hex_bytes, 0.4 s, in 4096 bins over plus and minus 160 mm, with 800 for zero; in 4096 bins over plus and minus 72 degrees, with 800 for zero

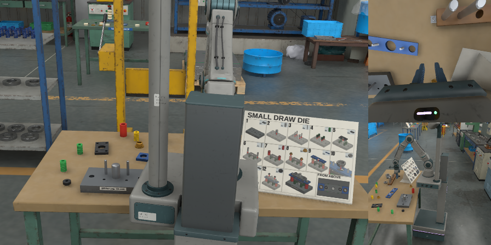R 112 658 1545, -1 100 0, 100 1 3, 26. Base. Camera 809, 1 37 93, 100 -3 0

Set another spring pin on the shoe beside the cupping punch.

AB2D4B7FA7FC804998C3C800800800
